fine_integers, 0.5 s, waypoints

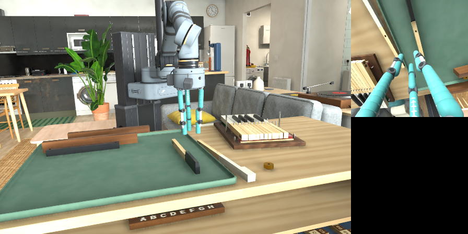R 579 -282 81, 0 1 -100, -10 -99 -1, 36. Base. Camera 1149 -894 303, -71 68 -21, 70 72 -4
57939,-28233,8053,-31293,1644,23,3578,0,0,0

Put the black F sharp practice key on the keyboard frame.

57491,-32125,6648,-30385,7768,73,3578,-2,-2,-1
